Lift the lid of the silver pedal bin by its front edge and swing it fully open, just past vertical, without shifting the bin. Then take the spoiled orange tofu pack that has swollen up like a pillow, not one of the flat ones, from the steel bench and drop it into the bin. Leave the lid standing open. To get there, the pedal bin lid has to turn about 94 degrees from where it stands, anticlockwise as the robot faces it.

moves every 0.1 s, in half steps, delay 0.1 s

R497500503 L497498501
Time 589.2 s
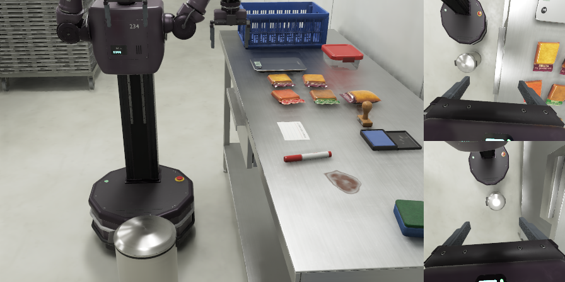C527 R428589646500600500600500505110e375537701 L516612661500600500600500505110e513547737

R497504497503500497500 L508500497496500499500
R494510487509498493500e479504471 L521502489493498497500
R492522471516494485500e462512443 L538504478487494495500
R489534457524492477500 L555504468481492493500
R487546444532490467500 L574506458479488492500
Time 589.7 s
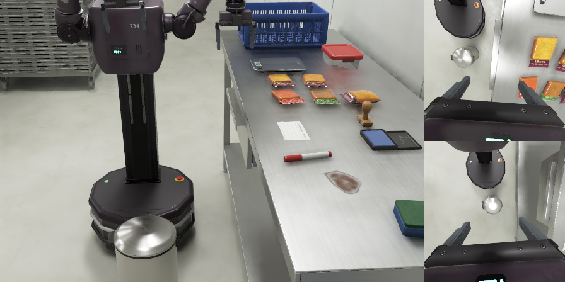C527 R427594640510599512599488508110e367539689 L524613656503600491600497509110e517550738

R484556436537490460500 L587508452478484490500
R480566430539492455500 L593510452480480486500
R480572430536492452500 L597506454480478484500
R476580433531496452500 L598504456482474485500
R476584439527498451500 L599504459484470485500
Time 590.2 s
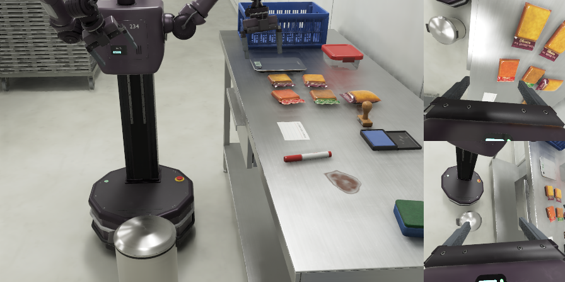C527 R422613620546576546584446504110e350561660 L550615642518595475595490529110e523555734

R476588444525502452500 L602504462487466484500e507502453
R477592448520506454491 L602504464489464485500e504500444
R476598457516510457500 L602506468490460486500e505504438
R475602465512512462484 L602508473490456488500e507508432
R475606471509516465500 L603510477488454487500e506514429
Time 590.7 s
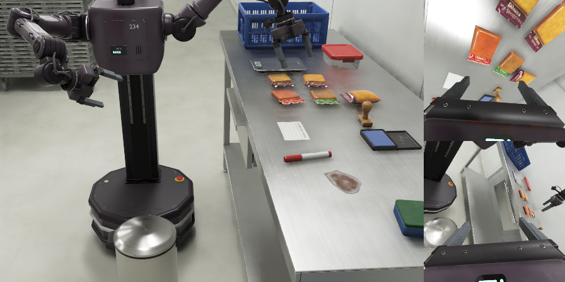C527 R416640606574540553554417488102e338594648 L579618632538589477577483562110e525556719

R474608477506520468484 L601512483488452487500
R472612483503522471500 L596514490485452488500
R472612489500524477493 L592518494483452487500
R475614497501526481500 L590522500483452489500
R476614501499528485493 L586524505481454488500
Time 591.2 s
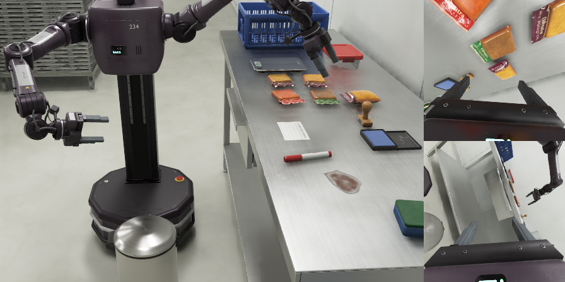C527 R409672602591518536527407477079e329624652 L606623629556582487539488591110e528563702

R477616504497530490500 L574524507480458490500e515550450
R477614509495532496493 L560520510482466491500
R478616513496532500500 L544516513488474493500
R478618517495534502493e476572562 L529508509491482495500
R479618522495536507500 L513504505494490498500
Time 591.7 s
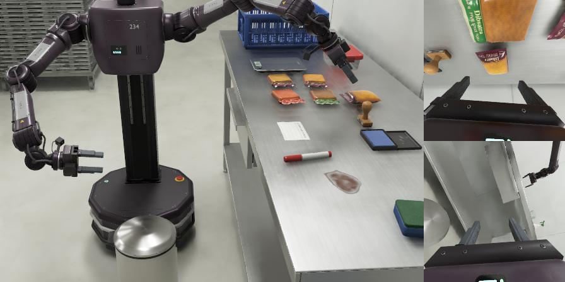C527 R404704604599515507517405474058e321646666 L622629631564577494510499599110e530573693

R477616526496538509493
R480616529497540514500
R482616531499542519492
R483616534500544522500
R482616536500544523500e501544575
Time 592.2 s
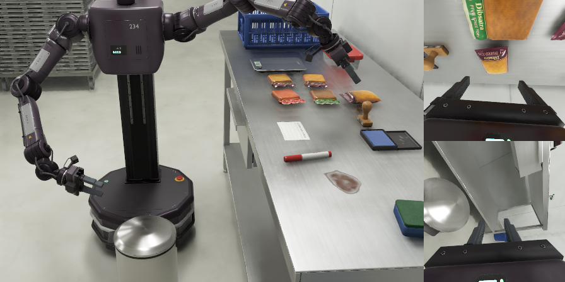C527 R398737612591530470520407469043e317663689 L623629631564577494509500600110e530574693

R483616539501546526500e511540571
R484616541504550529500
R488614543506550530500
R488608543508550531503
R489592539506544528500
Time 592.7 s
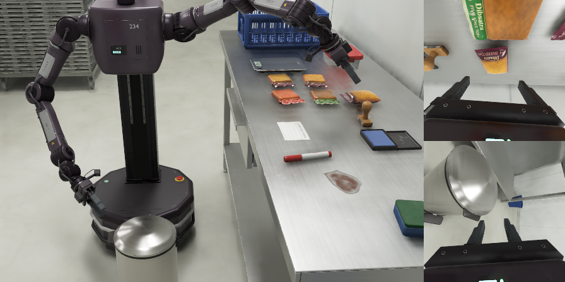C527 R393769623558553437527415454043e325674708 L623629631564577494509500600110e530574693

R493572534507536522500
R498546523505526515500
R501526513503516510496
R500512504500508504500
R501504503499504502500
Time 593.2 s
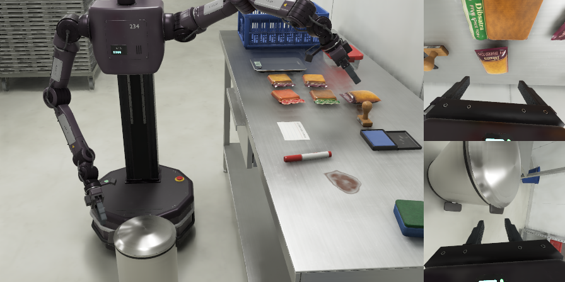C527 R392782629536561430527421445046e337680714 L623629631564577494509500600110e530574693

R502498501499502502506
R502498501500500500500
hold
hold
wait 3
L496496505
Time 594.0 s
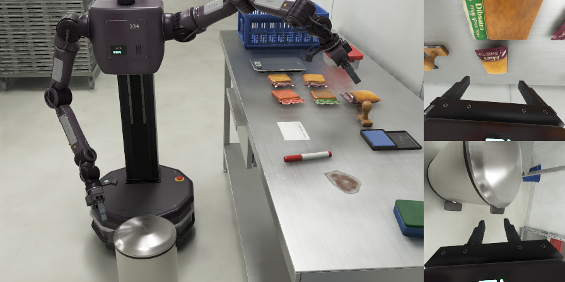C527 R392782629535562429527421445042e337680714 L623629631564577494509500600110e530574693

hold
L496496505
L497496503
hold
R501500498500500500492
R509510486
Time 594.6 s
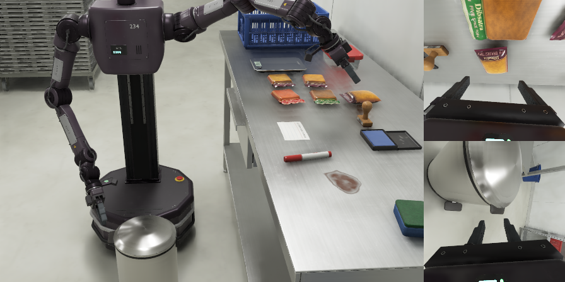C527 R392782629535562429528421445042e337680714 L623629631564577494509500600110e530573693

R521522474
R524528464
R522530465
R518526470
R514518475
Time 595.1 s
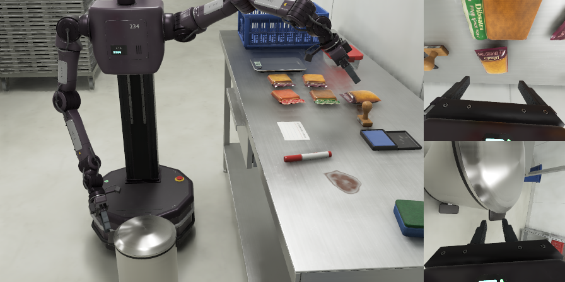C527 R397789621535561429527421445034e353681703 L623629631564577494509500600110e530573693

R508496486500500506500
R503472497497500514500
R504450501487498517500e451502526
R509430499478498517500e456500526
R515420501473496520500
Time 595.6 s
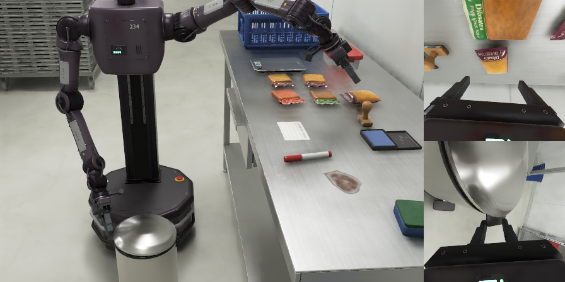C527 R399783618529560426536421450034e347681706 L622629631564577494509500600110e530573693

R521416502471494521500
R527416502469492520500
R532418501469490520500
R538420502471488521500
R544424504472486522500e497498492
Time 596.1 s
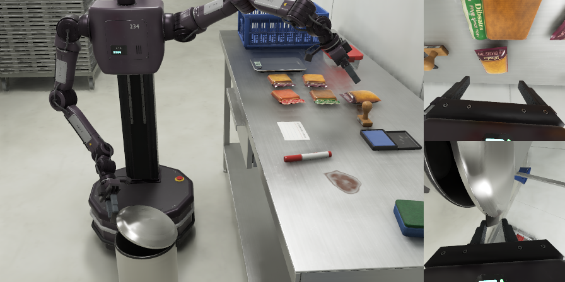C527 R406760619525544414555420475034e342681711 L623629631564577494509500600110e530573693

R548428503472484522500
R550432504472482522500
R556434504475480520500 L497498503
R560440506477480521500
R564444507479478522500
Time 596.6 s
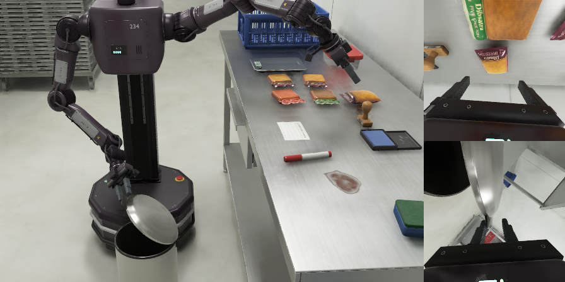C527 R421742620532528410573432505034e342681708 L623629631564577494509500600110e530573693

R569448509481476521500e510496469
R571454510481476521500e511496466
R574460509483474521500e515496467
R577464510485474522500e515496465
R579468511487472523500e519494462
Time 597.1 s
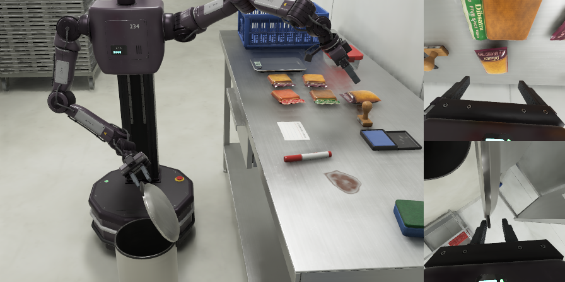C527 R441729622547521415581452533034e345679700 L623629631564577494509500600110e530573693

R579476511490472522500e521492463
R581482512491472522500e528490461
R579488511493474523500e531490463
R573494511495478524500e536492467
R557498509499486519500
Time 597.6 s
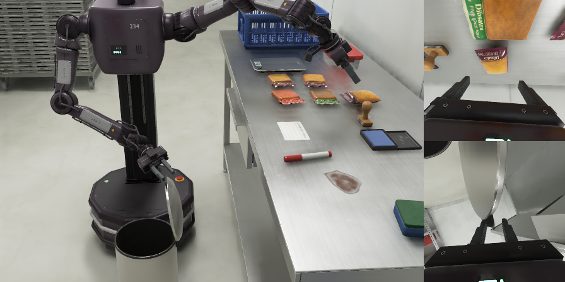C527 R463724624562527426578473556034e353677690 L623629631564577494509500600110e530573693

R536500505501496515500
R518500503498500510500
R509498504
R507498503501500503500
R506500500500500504500
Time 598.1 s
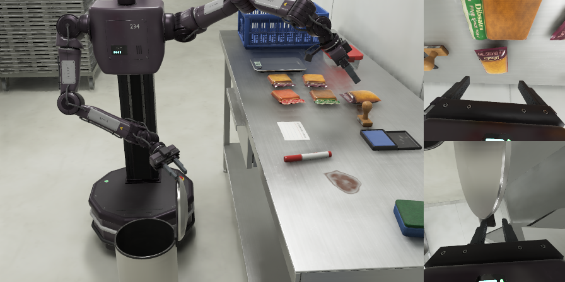C527 R471724626562533429578482560034e358677689 L623629631564577494509500600110e530573693

R504498500
hold
hold
hold
hold
hold
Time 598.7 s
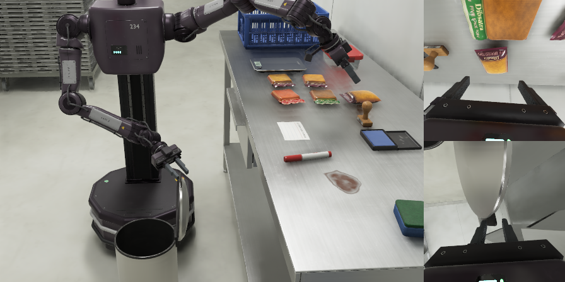C527 R472724626561534429578484560034e359677689 L623629631564577494509500600110e530573693

R497498503
hold
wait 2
R483488517500500500511 L510514502
R467476537 L523532500499498497500
R452470548 L532550501500496500500
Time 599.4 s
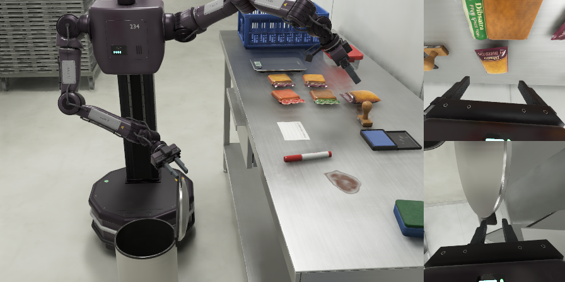C527 R470723628561534429579483560034e354677690 L625631631564577495509500600110e531576691

R441468553499500497500e436496512 L532558499500494500500
R425482544500500496500e425490510 L522560500
R412496528500500494500e420484514 L510554502498500499485
R404506515499500491500e419478516 L501540503498500499500
R403516508500500489500e424474514 L497528503500500500460
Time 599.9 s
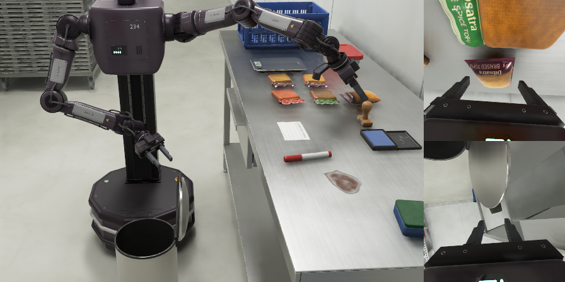C527 R450718639563532429578481560045e332674694 L631647631564577497505500600110e532587685

R400522503500500489500e429470513 L497516503500500500460
R401520501500500489500e435468514 L497504503500500500460
R401520501501500492500e439466515 L497498503500500500460
R401520501501500492500e445466515 L497496503498500499490
R401520501500500489500e451466516 L497498503498500499490
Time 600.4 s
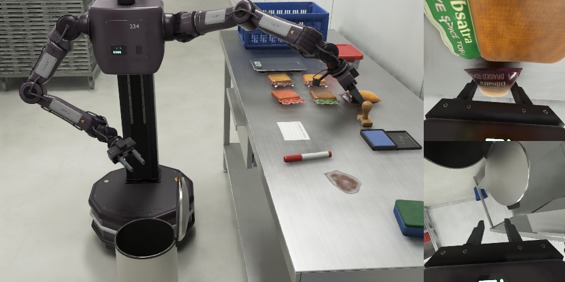C527 R423724640565527429576473560045e313664698 L631650631564577497505500600071e532588685

R401520501500500489500e458468516 L497498503500500500490
R403520502499500491500e463470518 L497498503500500500490
R403520502499500491500e468474516 L497498503500500500490
R402520503502500490500e475476516 L499498504500500500490
R409520504501500492500e479482516 L499498504500500500490
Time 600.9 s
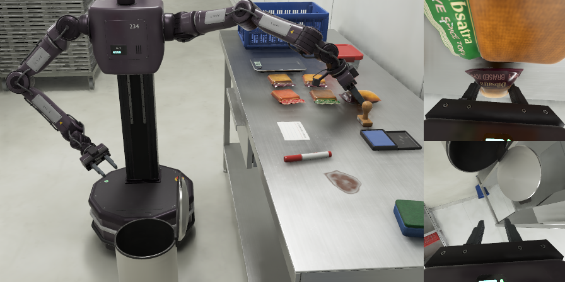C527 R396730640568521429573466560045e303656703 L631650631564577497505500600049e532588685

R428516503500500494500e487490512 L497498501500500500490
R449510504500500494500e495496509 L497498501500500500490
R474502501 L497498503500500500490
R491502501 L499498504500500500490
L499498504500500500490
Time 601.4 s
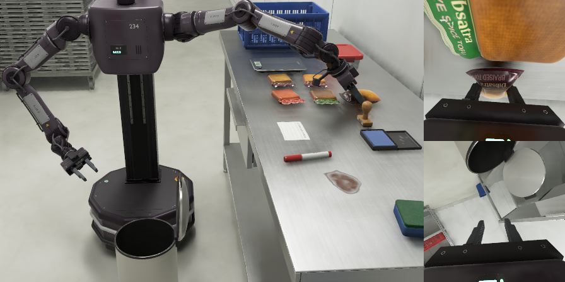C527 R382733640569518430571462559045e301654705 L631650631564577497505500600043e532588685

hold
hold
L497498503500500500490
L497498503500500500490
hold
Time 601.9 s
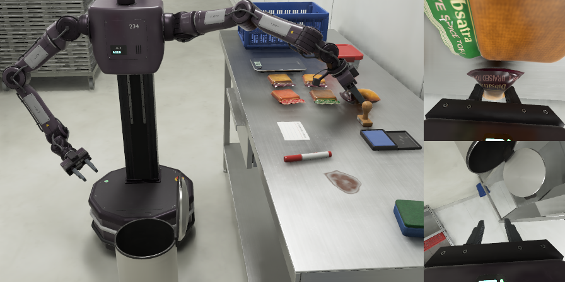C527 R382733640569518430571462559045e301654705 L631650631564577497505500600039e532588685

hold
hold
hold
hold
hold
L495480502500500500507
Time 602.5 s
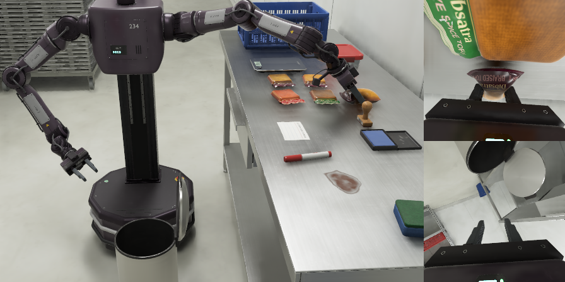C527 R382733640569518430571462559045e301654705 L631650631564577497505500600040e532588685

L489458502497500501500
L471438502496502505500
L452426503494502510500
L433428502491504514500
L420440502489506517500
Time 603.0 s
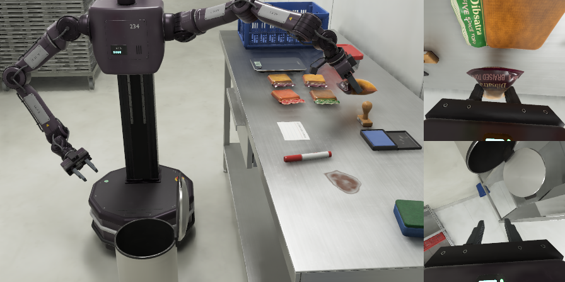C527 R382733640569518430571462559045e301654705 L624637630560580493507504600040e532576693

L412452501488510521500
L404458500485512522500
L396462499483514523500
L388464496482518525500
L380470495482522525500e515510572
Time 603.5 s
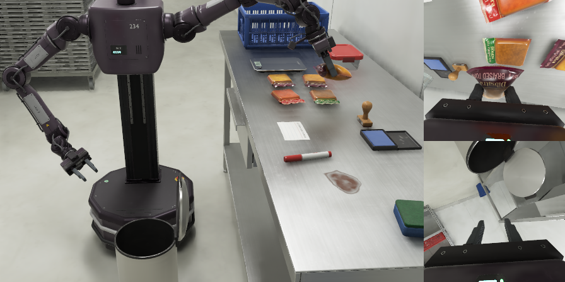C527 R382733640569518430571462559045e301654705 L598625630541588475516520597040e536571715

L374474495479524526500e511512571
L369480495479526526500e510520568
L367484496479528526500e513528561
L367490494480530524500e513536550
L372494492483532523500e510534540
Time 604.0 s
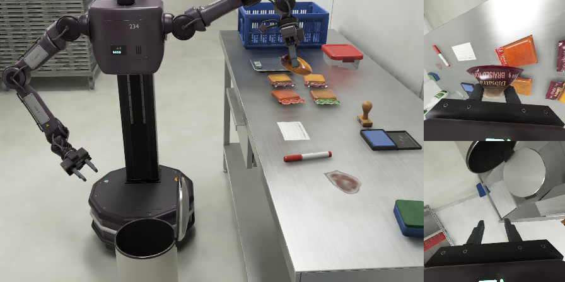C527 R382733640569518430571462559045e301654705 L564620628512587452531543585040e540578733

L383498494486530520500e512538526
L391500495487528517500e513544516
L388504491488530515500e512546507
L383508492489532513500e513542501
L377516492489534511500e515546489
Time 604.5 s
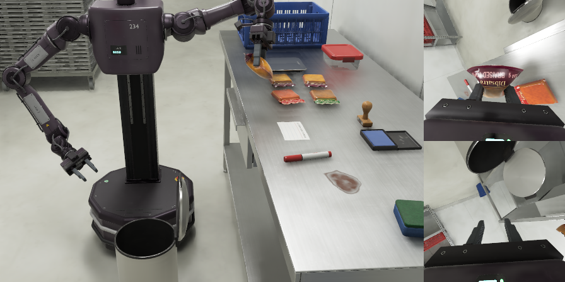C527 R382733640569518429571462559045e301654705 L532621625483579442544559568040e543589737

L373522490491536507500e515544478
L376532489493536502500e513546460
L384536490496534499500e516570431
L401534490499530497500e509602403
L419532488500524494500e497592400
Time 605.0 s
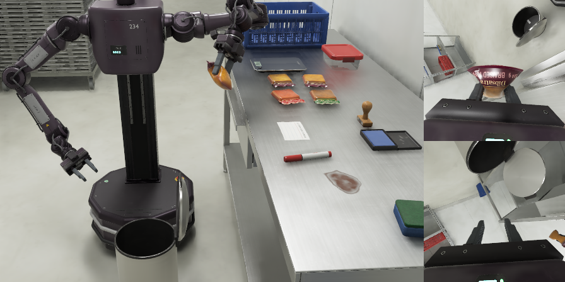C527 R381733640569518429571462559045e301654705 L499629622462575446561564546040e546607722

L426536491502520490500e489560417
L424542490501520487500e487530429
L424550490502520484500e484518430
L430554488503518482500e481508431
L433558485503516480500e477498431
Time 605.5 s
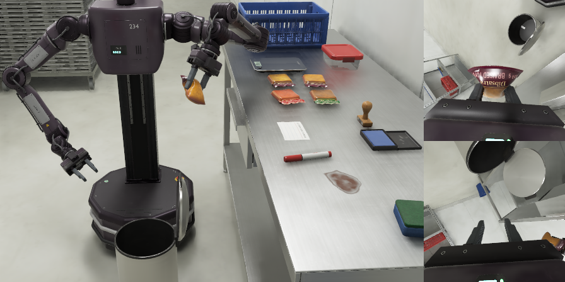C527 R381733640569518429571462559045e301654705 L479641618462581456576555534040e542616701

L437566485504516478500e473494430
L437574485504514474500e467490425
L439586487503512469500e458484420
L439594487504512467500e446474413
L443602487503510465500e435468411
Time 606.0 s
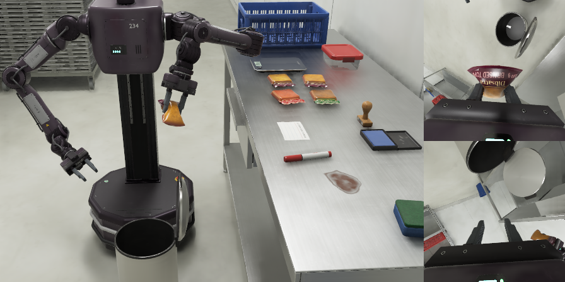C527 R381733640569518429571462559045e301654705 L461663614478591464592532524040e532612680

L449604489501508464500e423468411
L454608491498506465500e414492418
L460610493498504467500e406524428
L463612496496502471500e405540440
L466616500495502473500e403552452
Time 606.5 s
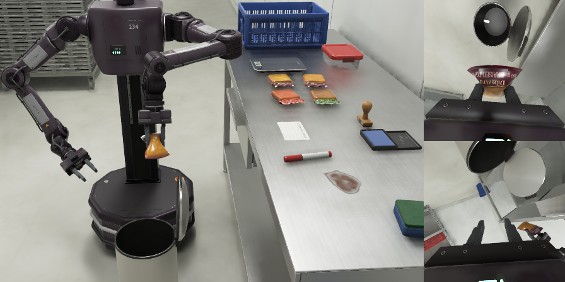C527 R381733640569518430571462559045e301654705 L448693610506593465598500518040e508613659

L469618503492500476500e404562465
L470616506491500477500e409574480
L472616506490500481500e415578493
L476618508489498485500e424586507
L476620512487498489500e444602528
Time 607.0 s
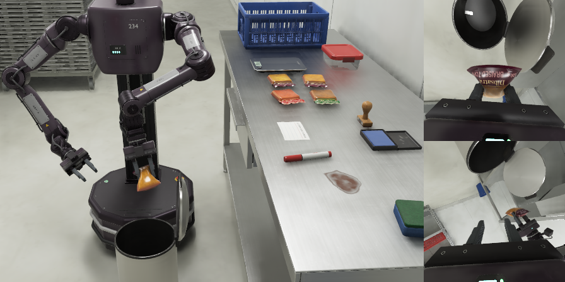C527 R381733640569518429571462559045e301654705 L440726609527586457596479518040e483632654

L476620517486498492500e459610544
L479620522484498496500e467600552
L482620525485498499500e464580550
L486608525487498501500
L491590522488498504500
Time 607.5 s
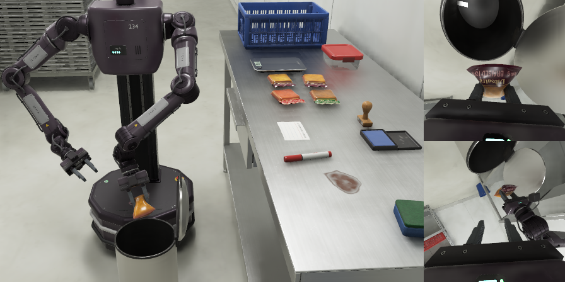C527 R381733640569518430571462559045e301654705 L434758613533578447594475523040e471656666

L495564518492500505500
L499538515496500505500
L500522511497500503500
L501516509
L499514508499500502500
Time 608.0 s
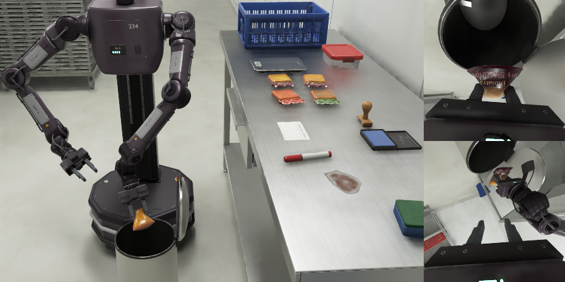C527 R381733640569518430571462559045e301654705 L432771616532575442595479525040e465661671

L498512506497500503500
L500506504
hold
hold
hold
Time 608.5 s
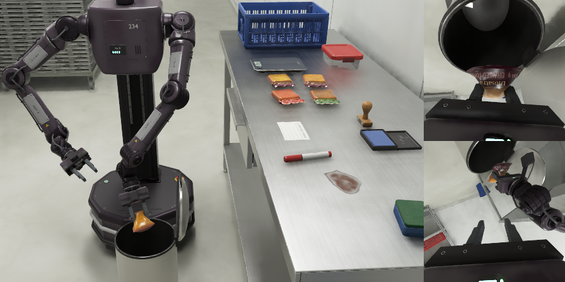C527 R381733640569518430571462559045e301654705 L432773617531575441595481525040e464662672

hold
hold
L502498501
L504500500
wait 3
L501498503500500500540
L501498503500500500540
L502498501500500500540
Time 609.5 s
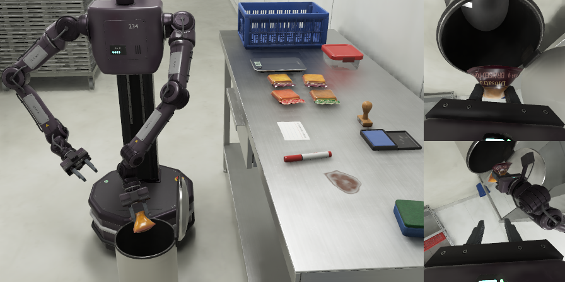C527 R381733640569518430571462559045e301654705 L433774617531575441595481525040e465662673

L502496501500500500540
L499496502500500500540
L499498502500500500540
L502500501500500500532
L502498501
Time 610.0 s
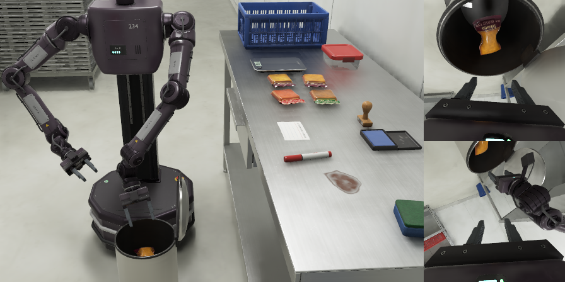C527 R381733640569518430571462559045e301654705 L433774617531575441595481525080e465662672

hold
hold
hold
hold
L499490504
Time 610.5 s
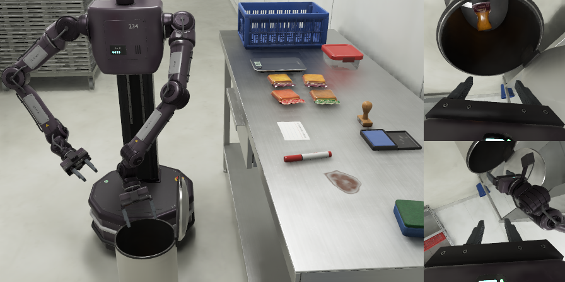C527 R381733640569518430571462559045e301654705 L433774617531575441595481525095e465662672

L495472509
L489450511e525482480
L484430513e539484483
L481418516
L483416517
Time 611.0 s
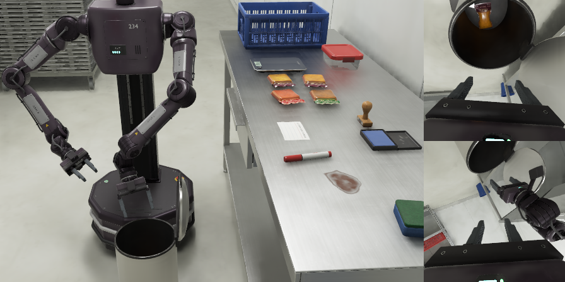C527 R381733640569518430571462559045e301654705 L429759620530575441595481525095e474658668

L484426513
L488444510
L493464506
L499484504
hold
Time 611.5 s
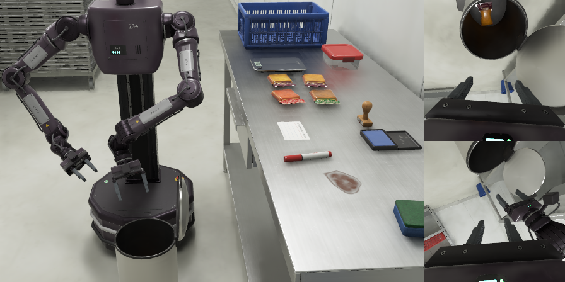C527 R381733640569518430571462559045e301654705 L426746622531575441595481525095e480659669

hold
hold
hold
hold
hold
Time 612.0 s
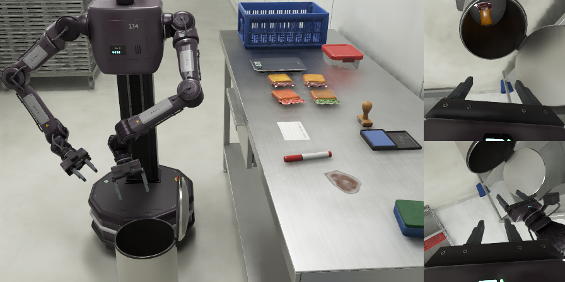C527 R381733640569518430571462559045e301654705 L426746622531575441595481525095e480659669

hold
hold
hold
hold
hold
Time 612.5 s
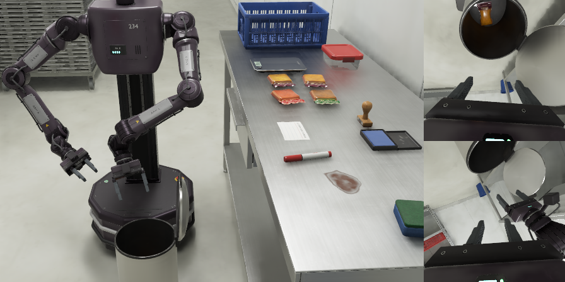C527 R381733640569518430571462559045e301654705 L426746622531575441595481525095e480659669

done
